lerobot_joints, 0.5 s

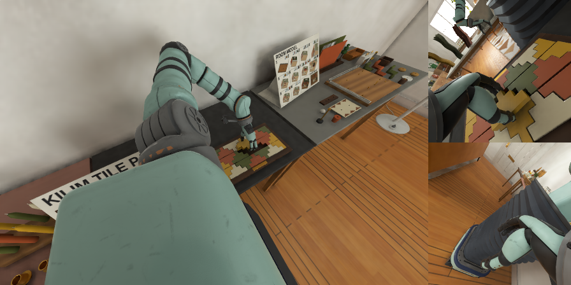R joints 51 64 -78 115 128 -95 -83, 253 -232 65, 0 0 -100, -98 22 0, 65, tips 13 1 105, 18 78 105, 3 78 105. L joints 36 89 -73 104 -59 43 76, 320 362 60, 0 1 -100, -15 99 1, 47, tips 13 -8 105, 19 -67 105, 3 -68 105. Torso joints 317. Base. Head 66 54. Camera 51 67 635, 19 54 -82, 91 -41 -5
{"right_j1.pos": 50.8, "right_j2.pos": 63.8, "right_j3.pos": -77.6, "right_j4.pos": 115.0, "right_j5.pos": 128.5, "right_j6.pos": -95.3, "right_j7.pos": -82.9, "right_grip.pos": 80, "right_thumb_x.pos": 12.8, "right_thumb_y.pos": 0.6, "right_thumb_z.pos": 104.8, "right_index_x.pos": 17.8, "right_index_y.pos": 78.0, "right_index_z.pos": 105.3, "right_middle_x.pos": 3.3, "right_middle_y.pos": 77.9, "right_middle_z.pos": 105.2, "left_j1.pos": 36.1, "left_j2.pos": 89.3, "left_j3.pos": -73.2, "left_j4.pos": 104.3, "left_j5.pos": -59.2, "left_j6.pos": 43.2, "left_j7.pos": 76.0, "left_grip.pos": 58, "left_thumb_x.pos": 12.8, "left_thumb_y.pos": -7.9, "left_thumb_z.pos": 104.8, "left_index_x.pos": 18.5, "left_index_y.pos": -67.1, "left_index_z.pos": 105.2, "left_middle_x.pos": 3.3, "left_middle_y.pos": -67.5, "left_middle_z.pos": 105.3, "t1.pos": 317.0, "forward.pos": 0.0, "left.pos": 0.0, "turn_left.pos": 0.0, "pan.pos": 66.0, "tilt.pos": 54.1}

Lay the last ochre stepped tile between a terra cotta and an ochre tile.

{"right_j1.pos": 50.8, "right_j2.pos": 63.8, "right_j3.pos": -77.6, "right_j4.pos": 114.9, "right_j5.pos": 128.5, "right_j6.pos": -95.2, "right_j7.pos": -82.9, "right_grip.pos": 80, "right_thumb_x.pos": 12.9, "right_thumb_y.pos": 0.7, "right_thumb_z.pos": 104.8, "right_index_x.pos": 17.7, "right_index_y.pos": 77.7, "right_index_z.pos": 105.2, "right_middle_x.pos": 3.3, "right_middle_y.pos": 78.1, "right_middle_z.pos": 105.3, "left_j1.pos": 37.7, "left_j2.pos": 87.3, "left_j3.pos": -73.9, "left_j4.pos": 104.6, "left_j5.pos": -62.0, "left_j6.pos": 44.7, "left_j7.pos": 76.6, "left_grip.pos": 40, "left_thumb_x.pos": 15.1, "left_thumb_y.pos": -42.1, "left_thumb_z.pos": 96.6, "left_index_x.pos": 16.5, "left_index_y.pos": -47.1, "left_index_z.pos": 101.2, "left_middle_x.pos": 3.6, "left_middle_y.pos": -54.5, "left_middle_z.pos": 102.1, "t1.pos": 316.9, "forward.pos": 0.0, "left.pos": 0.0, "turn_left.pos": 0.0, "pan.pos": 65.9, "tilt.pos": 54.1}
